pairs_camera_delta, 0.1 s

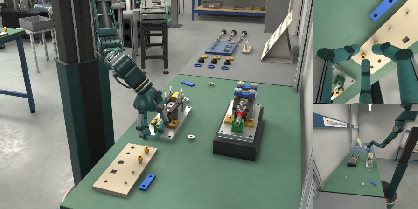R -21 99 1125, 5 94 33, -99 1 12, 27, tips 0 -21 152, 19 11 152, -19 11 153. Base. Camera 699, -2 -90 -43

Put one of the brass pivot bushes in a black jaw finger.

position x=-11 y=+18 z=+48 rotation rx=+4.0 ry=-0.5 rz=+0.9 grip=-1 thumb thumb_x=+0 thumb_y=+0 thumb_z=+0 index index_x=+1 index_y=+0 index_z=+0 middle middle_x=+0 middle_y=-1 middle_z=-1 | base forward=+0 left=+0 turn_left=+0.0
